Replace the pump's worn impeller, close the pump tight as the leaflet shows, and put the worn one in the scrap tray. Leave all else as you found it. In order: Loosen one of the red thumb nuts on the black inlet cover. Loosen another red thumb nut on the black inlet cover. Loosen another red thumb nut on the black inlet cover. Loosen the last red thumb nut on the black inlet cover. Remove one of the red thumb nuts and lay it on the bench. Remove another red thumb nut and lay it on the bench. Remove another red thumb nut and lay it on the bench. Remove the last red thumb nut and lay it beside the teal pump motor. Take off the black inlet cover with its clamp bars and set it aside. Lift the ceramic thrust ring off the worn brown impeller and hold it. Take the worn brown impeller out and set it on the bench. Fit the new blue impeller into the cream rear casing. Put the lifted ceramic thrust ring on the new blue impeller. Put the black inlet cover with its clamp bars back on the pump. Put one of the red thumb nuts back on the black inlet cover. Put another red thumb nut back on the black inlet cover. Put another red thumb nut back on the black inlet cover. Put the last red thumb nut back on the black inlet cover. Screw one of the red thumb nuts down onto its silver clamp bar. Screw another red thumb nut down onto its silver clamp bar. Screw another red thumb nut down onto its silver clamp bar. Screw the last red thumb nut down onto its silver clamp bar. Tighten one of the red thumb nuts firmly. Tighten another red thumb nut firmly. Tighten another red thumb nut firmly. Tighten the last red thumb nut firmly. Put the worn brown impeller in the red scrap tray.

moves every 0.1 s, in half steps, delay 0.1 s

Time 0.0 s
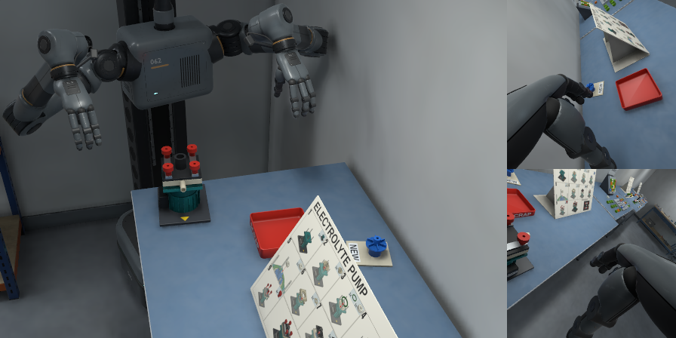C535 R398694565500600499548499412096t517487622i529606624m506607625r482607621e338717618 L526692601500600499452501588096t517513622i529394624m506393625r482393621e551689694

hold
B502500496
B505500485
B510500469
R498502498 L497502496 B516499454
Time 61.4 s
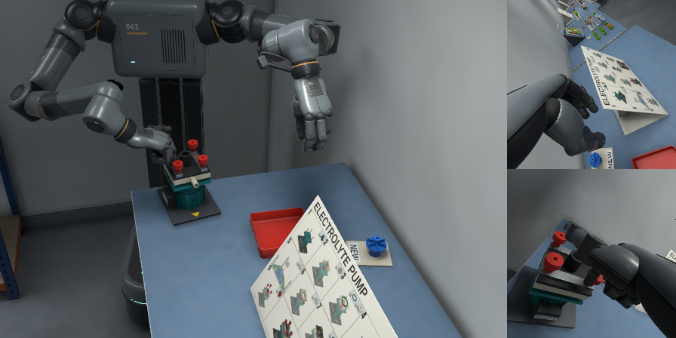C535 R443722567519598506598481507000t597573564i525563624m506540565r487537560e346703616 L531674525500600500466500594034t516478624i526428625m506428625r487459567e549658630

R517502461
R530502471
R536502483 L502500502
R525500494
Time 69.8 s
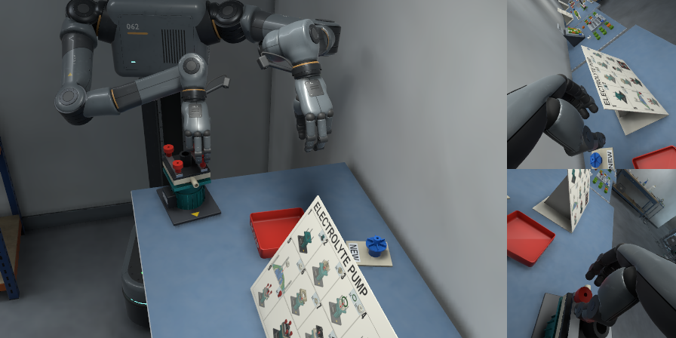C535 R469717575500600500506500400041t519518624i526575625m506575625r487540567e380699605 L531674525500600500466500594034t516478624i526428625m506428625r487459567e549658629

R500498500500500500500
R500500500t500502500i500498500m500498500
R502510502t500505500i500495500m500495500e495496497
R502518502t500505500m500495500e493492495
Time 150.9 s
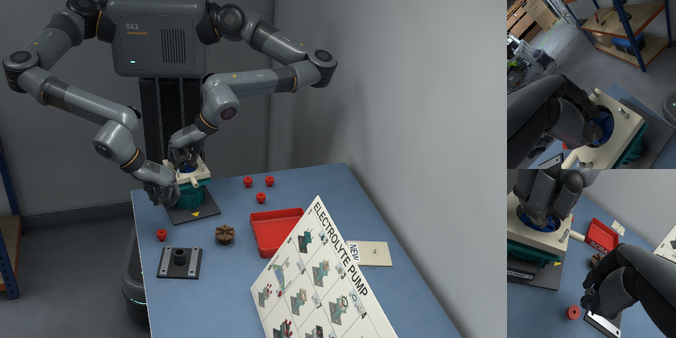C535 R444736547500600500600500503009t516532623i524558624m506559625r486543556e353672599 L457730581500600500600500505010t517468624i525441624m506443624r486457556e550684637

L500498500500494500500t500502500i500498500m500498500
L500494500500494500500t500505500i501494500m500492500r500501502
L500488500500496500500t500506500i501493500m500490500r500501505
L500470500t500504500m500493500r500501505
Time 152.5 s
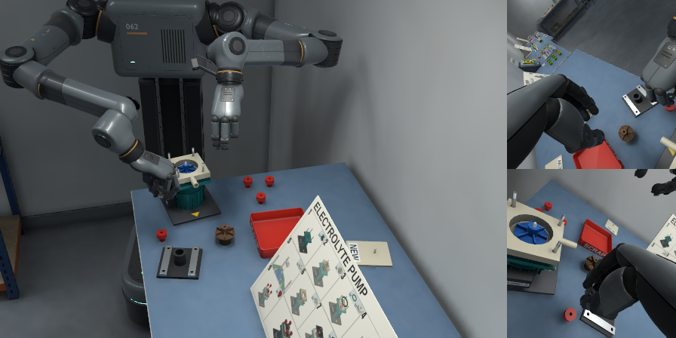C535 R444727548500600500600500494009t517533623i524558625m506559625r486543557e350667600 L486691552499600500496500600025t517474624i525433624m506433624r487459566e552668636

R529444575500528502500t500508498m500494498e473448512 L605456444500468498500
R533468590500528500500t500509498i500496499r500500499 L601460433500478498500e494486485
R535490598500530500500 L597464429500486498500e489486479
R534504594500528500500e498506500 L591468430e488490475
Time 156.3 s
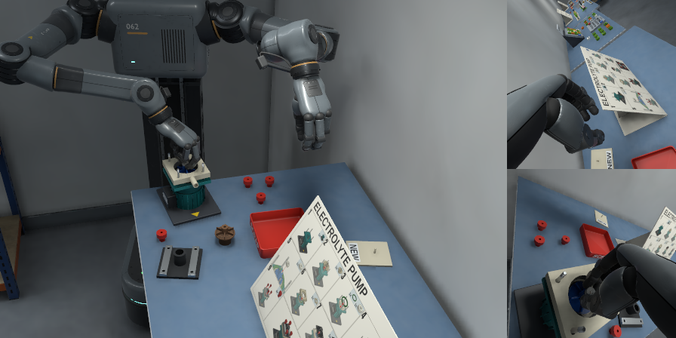C535 R457729581499600500590501456009t517533623i524558624m506559625r486543556e346667601 L531674525500600500466500594025t517474624i525433624m506433624r487459566e548661628

Rt500504499i500498500m500497499
R500502500500498500500t500499500i500501500m500501500
R500500500500494500500
R498500500500494500500t500498500i500502500m500502500
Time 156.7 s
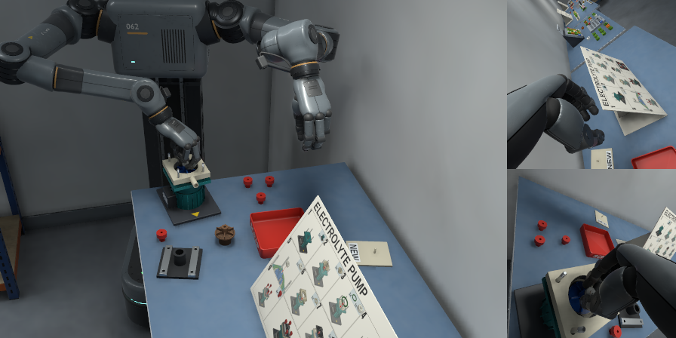C535 R457729581499600500590501457011t517532624i525559625m506560625r486543556e346667601 L531674525500600500466500594025t517474624i525433624m506433624r487459566e548661628

R498500498500494500500t500498500i500502500m500502500
R500500500500494500500t500497500i500504500m500503500
R500496500500494498500t500492500i501511500m500509500r500498504
R500492500500494498500t500494500r500499505
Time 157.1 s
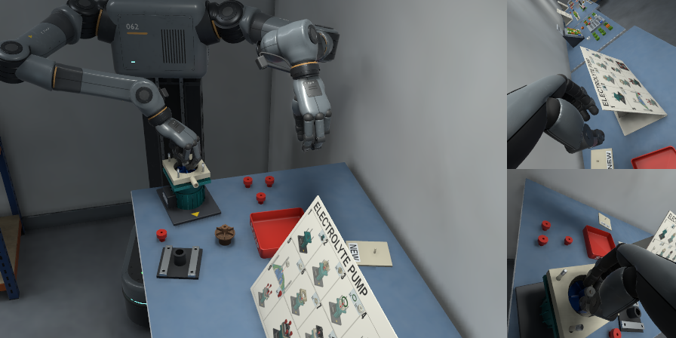C535 R457729581499600500592501461017t517529624i525562625m506563625r486543556e346666601 L531674525500600500466500594025t517474624i525433624m506433624r487459566e548661628

R500478500i501506500r500499505
R500458500r500499506
R500450476500508502500r500499505
R501454437500522502500r500499504
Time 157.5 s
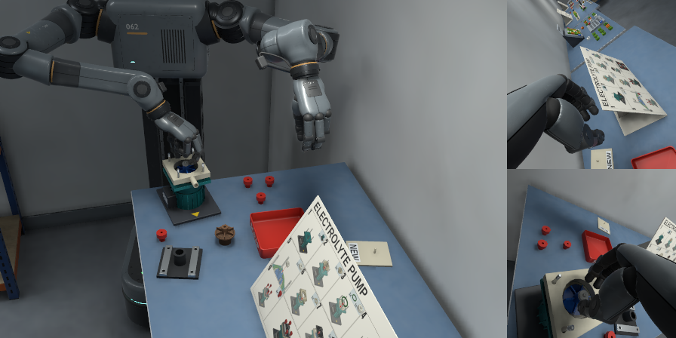C535 R457722581500600500593500462030t517524623i526570625m506570625r487541563e345663602 L530674524500600500466500594025t517474624i525433624m506433624r487459566e548661628

R502466405500532500500r500500502e523480491
R501482385500536500500e532488487
R502494376500538500500r500500501e538500484
R502500376500538500500e542508482
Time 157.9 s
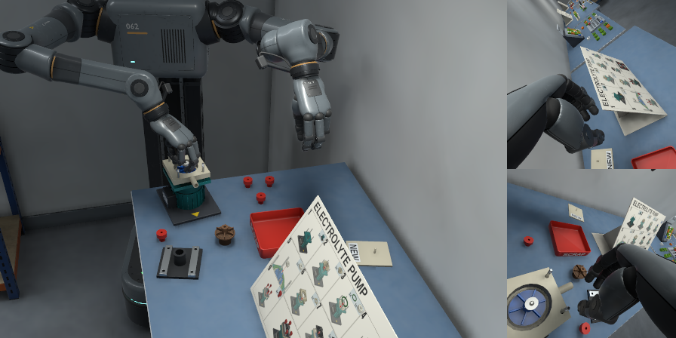C535 R457716559499600501581501441030t517524624i526570625m506570625r487540566e350659599 L530674525500600500466500594025t517474624i525433624m506433624r487459566e548661628

R502512378498538498500e550512483
R501530383498538500500
R500554393498540500500
R501580409496540501500
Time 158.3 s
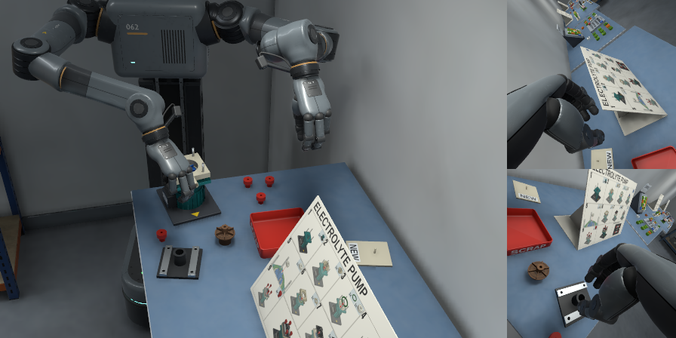C535 R457720533500600502561501421030t517524624i526570625m506570625r487540567e361661596 L530673525500600500466500594025t517474624i525433624m506433624r487459566e548662628

R501598435496536501500
R500604460496534501500
R501594478496530501500e546550507
R501576492498524498500
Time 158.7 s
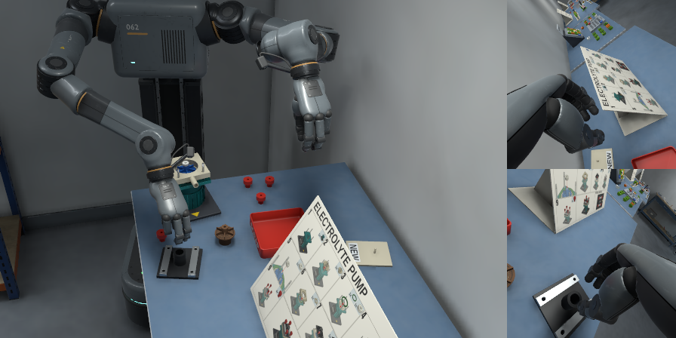C535 R457741520499600501537501407030t517524624i526570625m506570625r487540567e374673595 L531674524500600500466500594025t517474624i525433624m506433624r487459566e548662628

R500548500498514498500
R500522502498506500500
R500504500
hold
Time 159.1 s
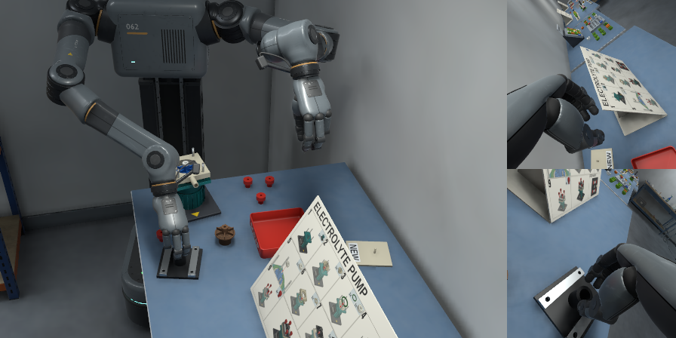C535 R457749519500600500529500404030t517524624i526570625m506570625r487540567e379679596 L530674524500600500466500594025t517474624i525433624m506433624r487459566e548661628

hold
R500506502
R500514502
R502520500
R502522500
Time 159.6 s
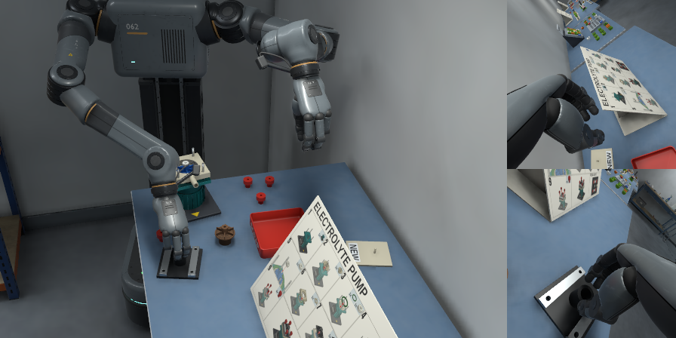C535 R457751519500600500529500404030t517524624i526570625m506570625r487540567e380681597 L531674525500600500466500594025t517474624i525433624m506433624r487459566e548661628

R500520502
R500516502
R500508500
hold
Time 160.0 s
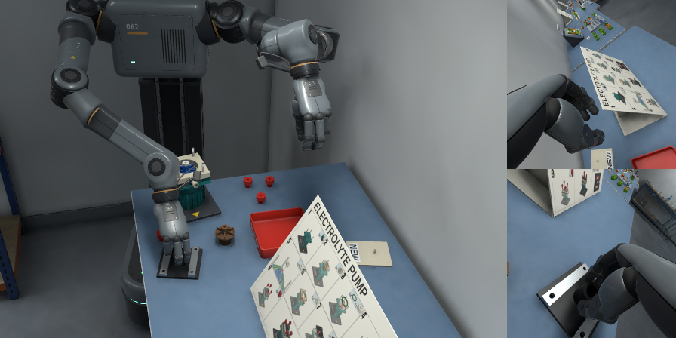C535 R457755519500600500529500404030t517524624i526570625m506570625r487540567e381682597 L531674524500600500466500594025t517474624i525433624m506433624r487459566e548661628

R500500500
hold
Ri500499500m500499500
Rt500505500i500495500m500494500
hold
R500500500500498500500t500502500i499495500m500494500
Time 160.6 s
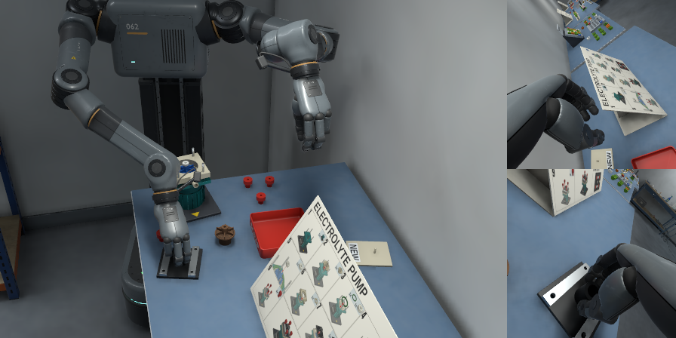C535 R457755519500600500529500404026t517525624i525568625m506568625r487540567e381683597 L531674525500600500466500594025t517474624i525433624m506433624r487459566e548661628

Rt500506498i500497499m500496498
Rt501519495i499491498m500491496r500500497
Rt503530489i499486495m500486493
Rt503532488i499485495m500485493r500500497
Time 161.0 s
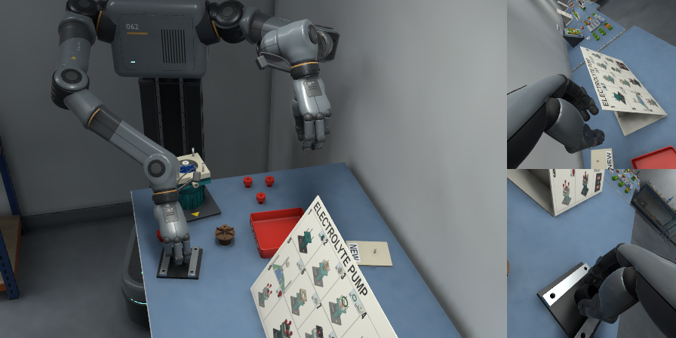C535 R457755519500600500529500404024t517526623i525566625m506566625r487540566e381683597 L531674524500600500466500594025t517474624i525433624m506433624r487459566e548661628

Rt504532488i499485495m500484493r500500497
Rt503524492i499489496m500487495r500500497
R498486500t503522493i499490497m500488496r500500497
R498468500r500500497
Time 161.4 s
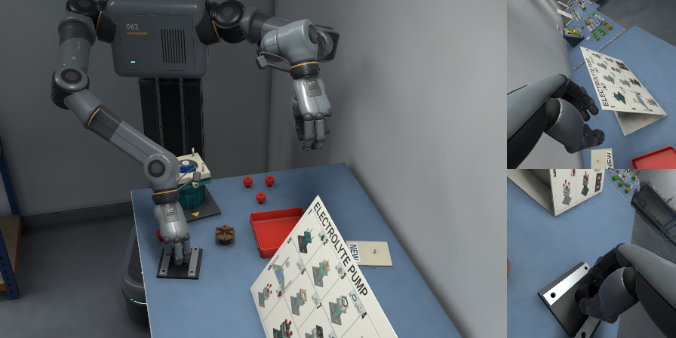C535 R457755519500600500529500404022t517527623i525565624m506566624r487540562e381683598 L531674525500600500466500594025t517474624i525433624m506433624r487459566e548661628

R500452500500498500500t503524492i499488497m500487495
R500444502500494500500t503527491i499487496m500486494r500501497e484466490
R501438504500492500500t503530489i499485495m500484493e480462491
R501430506500492500500t503531488i499484495m500483493e480460491
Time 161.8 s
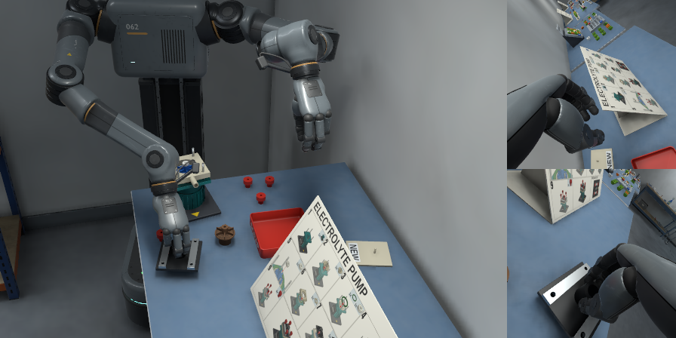C535 R457745519500600500532500405022t517527623i525566625m506566625r487541558e377676596 L531674524500600500466500594025t517474624i525433624m506433624r487459566e548661628

R500422512500490500500r500501499e471456494
R499414518500488500500
R498410527500486500500
R500412538500486500500
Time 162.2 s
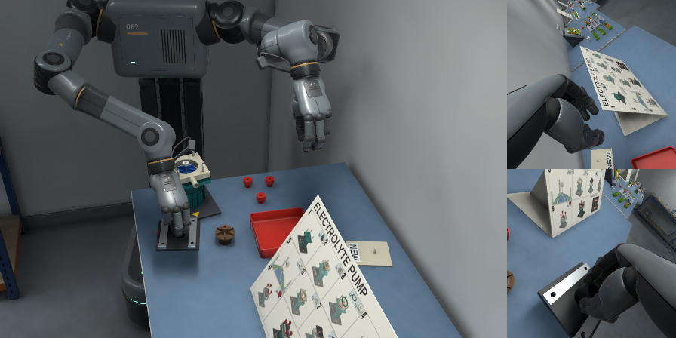C535 R457731522500600500538500408022t517528623i525565625m506566625r487542557e372669595 L531674524500600500466500594025t517474624i525433624m506433624r487459566e548661628

R499420551502488500500
R499430563502488500500e460460504
R499444575500488500500e459462508
R498460585500486500500
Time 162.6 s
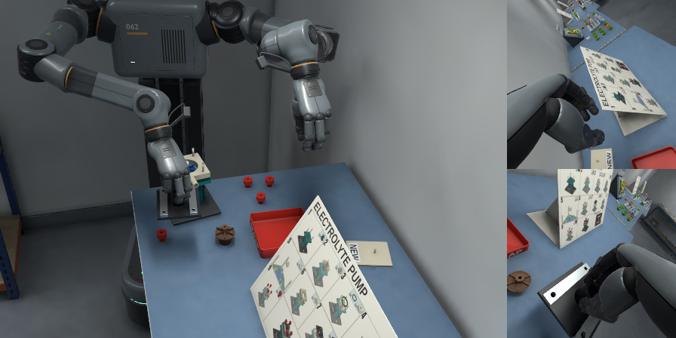C535 R457714532500600500547499412022t517528623i525565625m506566625r487542557e364661595 L531674524500600500466500594025t517474624i525433624m506433624r487459566e548661628

R498476593502486502500
R498488593502488502500
R500496593502488500500
R500500593502488500500e471496508
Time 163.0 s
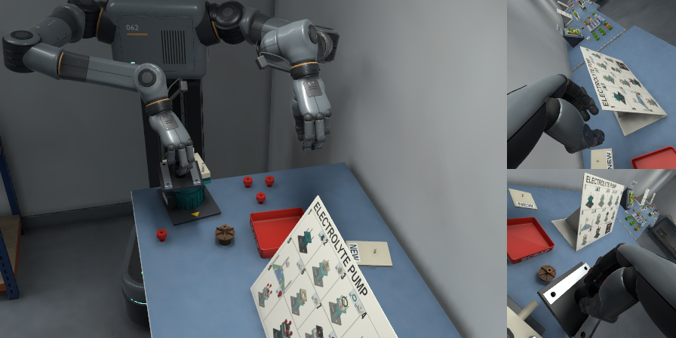C535 R457708552500600499556499417022t517528623i525565625m506566625r487542557e355657598 L530674524500600500466500594025t517474624i525433624m506433624r487459566e548662628

R499502587502488500500e477496507 Le502498502
R499504579502488500500e483500507
R498506571502490502500e486502504
R499504559500492502500e492498503
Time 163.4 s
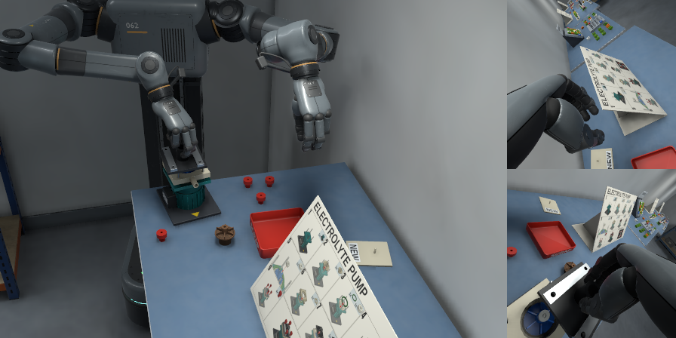C535 R457709570500600500563499422022t516528623i525565625m506566625r487542557e350657599 L531674525500600500466500594025t517474624i525433624m506433624r487459566e548662628

R501510546500494500500
R501516532502496500500t505531488r500501499
R499516518
R499516508500498500500
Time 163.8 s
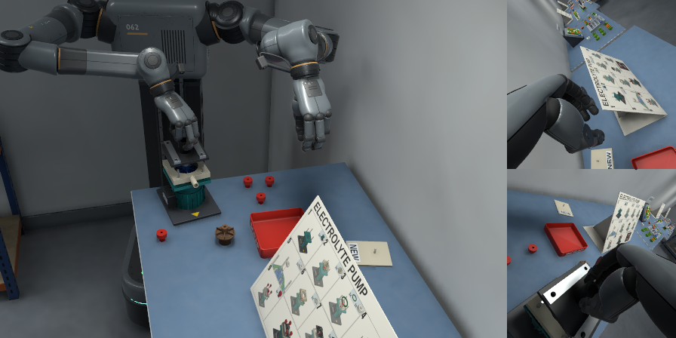C535 R457712581500600500567500425022t517528623i525565625m506566625r486543556e348659600 L531674525500600500466500594025t517474624i525433624m506433624r487459566e548662627

R500510502
hold
hold
R500498498
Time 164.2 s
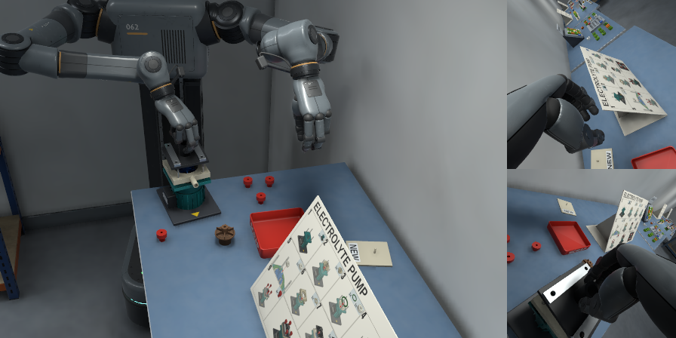C535 R457714581500600500567500426022t517528623i525565625m506566625r486543556e348660600 L531674524500600500466500594025t517474624i525433624m506433624r487459566e548662627

R502498484
R505498467500498500500
R509496452500496500500
R510496444498494500500
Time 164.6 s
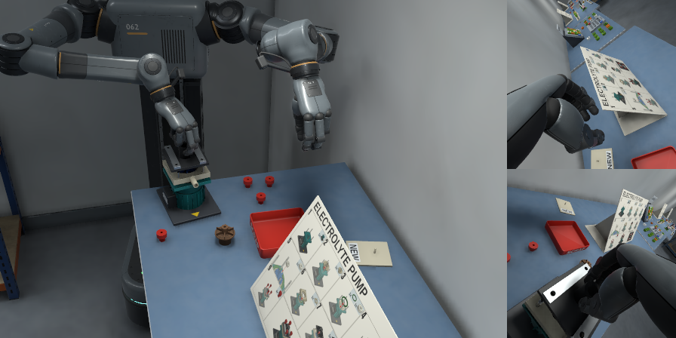C535 R457714578500600500568500426022t517528623i525565625m506566625r486543556e349660600 L530674525500600500466500594025t517474624i525433624m506433624r487459566e548662627

R509498448
R506498461500498500500
R503496479e506494497
Re498492498
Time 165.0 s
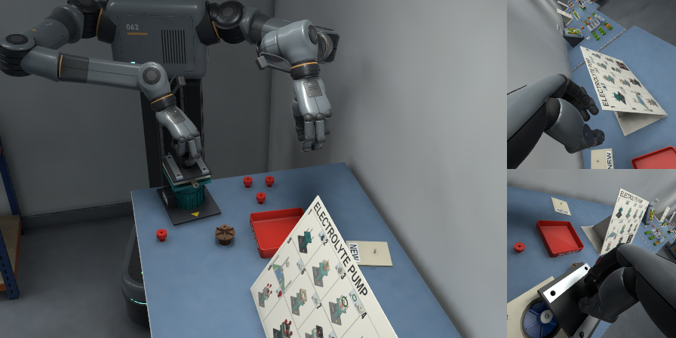C535 R459714566500600500570500429022t517528623i525566625m506566625r486543556e352660598 L531674524500600500466500594025t517474624i525433624m506433624r487459566e548662628

hold
hold
hold
hold
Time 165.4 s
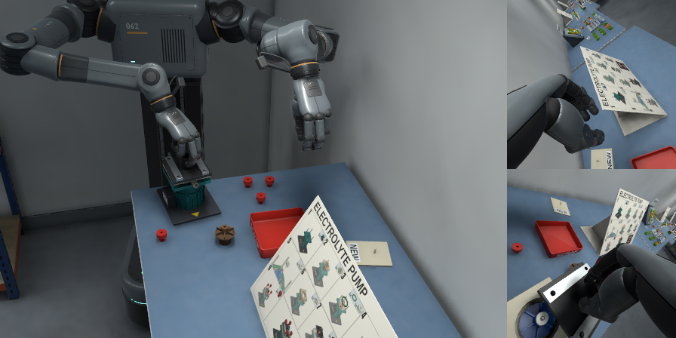C535 R459714566500600500570500429022t517528623i525566625m506566625r486543556e352659598 L531674524500600500466500594025t517474624i525433624m506433624r487459566e548662628

R496498517498500500500
R493498537
R491498552498498498500
R491496560498498498500
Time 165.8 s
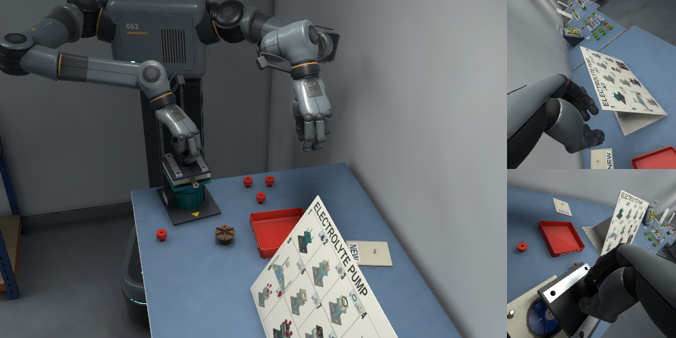C535 R458714573500600498570499429021t517528623i525566625m506566625r486543556e350660599 L531674524500600500466500594025t517474624i525433624m506433624r487459566e548662628

R490496554498500498500
R492498542498500498500
R495498523
R499498508
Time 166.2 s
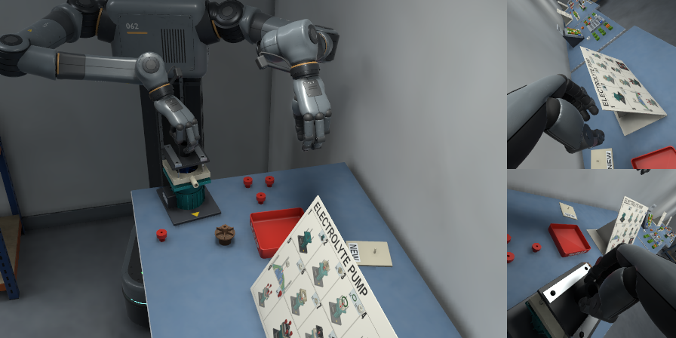C535 R457714581501600497570497429021t518528623i525566625m506566625r486543556e347661600 L530674525500600500466500594025t517474624i525433624m506433624r487459566e548662628

Re502492498
R500498500
hold
R500498498
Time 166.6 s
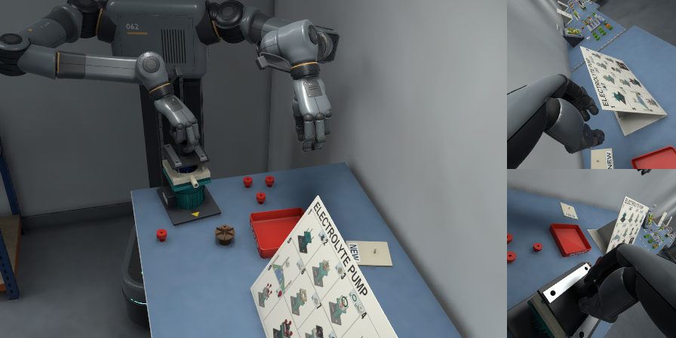C535 R457714582501600497570497429021t518528623i525566625m506566625r486543556e347661600 L531674524500600500466500594025t517474624i525433624m506433624r487459566e548662628

R506498485500500502500
R514498470
R521498452
R524498444502500502500
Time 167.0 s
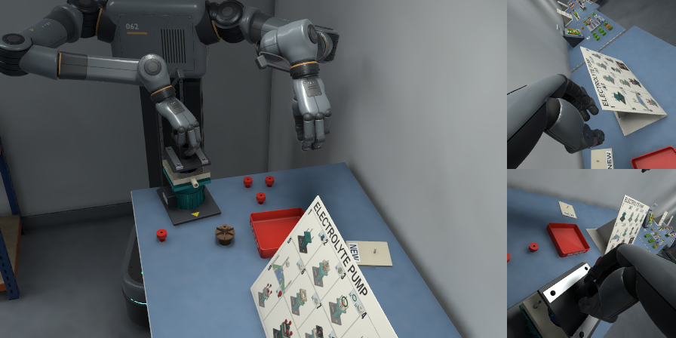C535 R459714577500600497570498429021t518528623i525566625m506566625r486543556e349660600 L530674525500600500466500594025t517474624i525433624m506433624r487459566e548662628

R521496448
R515496461t503530488i499484494
R507496481e510490497
R501496494e502492498
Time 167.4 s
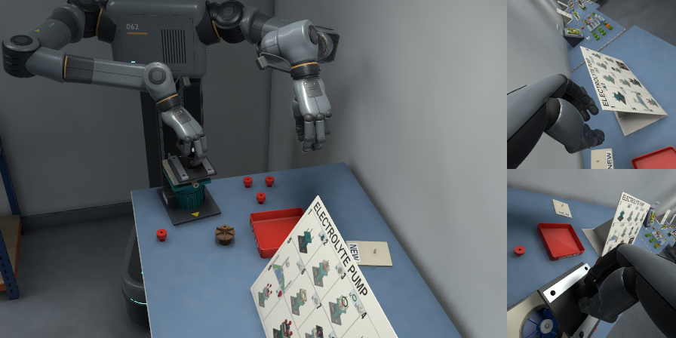C535 R463714567499600499571499429021t517528623i525565625m506566625r486543556e355660598 L531674524500600500466500594025t517474624i525433624m506433624r487459566e548662628

R500496500500500500500
hold
hold
R494498515
